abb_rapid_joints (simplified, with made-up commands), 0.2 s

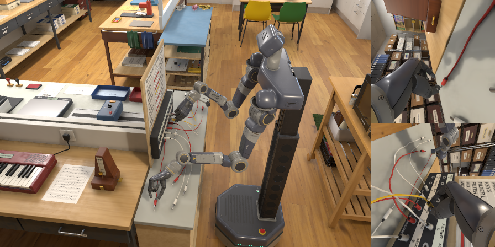R joints -6 28 -14 103 25 -80 -70, 534 -5 173, 65 -6 -76, 8 100 -1, 1, tips 12 35 124, 16 58 126, 6 45 62, -10 43 56, -22 41 51. L joints 29 24 -15 76 -29 -48 -13, 580 479 45, 4 71 -71, -99 -6 -12, 13, tips 15 -27 124, 15 -67 125, 6 -43 74, -10 -40 66, -21 -39 59. Torso joints 664. Base. Camera 316 1390 1222, 9 -79 -61, -99 -11 -1
T_ROB_R: MoveAbsJ [-6.5,28.5,-14.1,103.4,24.6,-80.2,-70.3], v10, fine, tool0;
T_ROB_R: g_MoveTo 1.3;
T_ROB_R: Set_thumb [12.5,35.2,124.1];
T_ROB_R: Set_index [15.8,58.0,125.6];
T_ROB_R: Set_middle [6.3,44.9,62.3];
T_ROB_R: Set_ring [-10.5,43.0,55.9];
T_ROB_R: Set_little [-22.0,41.4,50.9];
T_ROB_L: MoveAbsJ [29.1,24.3,-15.1,75.8,-28.7,-47.8,-12.7], v10, fine, tool0;
T_ROB_L: g_MoveTo 12.8;
T_ROB_L: Set_thumb [15.1,-27.0,124.4];
T_ROB_L: Set_index [15.2,-66.7,125.4];
T_ROB_L: Set_middle [5.8,-43.0,74.2];
T_ROB_L: Set_ring [-9.9,-39.9,65.9];
T_ROB_L: Set_little [-21.2,-39.1,59.4];
Set_torso [663.6];
Set_base [0.0,0.0,0.0];

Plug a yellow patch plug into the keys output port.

T_ROB_R: MoveAbsJ [-6.9,30.2,-13.6,102.2,24.5,-81.8,-67.8], v40, fine, tool0;
T_ROB_R: g_MoveTo 0.0;
T_ROB_R: Set_thumb [14.0,42.8,122.0];
T_ROB_R: Set_index [16.9,50.3,123.3];
T_ROB_R: Set_middle [6.2,45.1,63.0];
T_ROB_R: Set_ring [-9.8,42.5,56.0];
T_ROB_R: Set_little [-21.4,40.7,51.1];
T_ROB_L: MoveAbsJ [29.1,24.2,-15.1,75.9,-28.7,-47.8,-12.8], v10, fine, tool0;
T_ROB_L: g_MoveTo 12.7;
T_ROB_L: Set_thumb [14.9,-27.1,124.4];
T_ROB_L: Set_index [14.9,-66.0,125.3];
T_ROB_L: Set_middle [5.7,-43.1,74.4];
T_ROB_L: Set_ring [-9.9,-39.8,65.8];
T_ROB_L: Set_little [-20.9,-39.2,59.1];
Set_base [0.2,0.0,0.0];
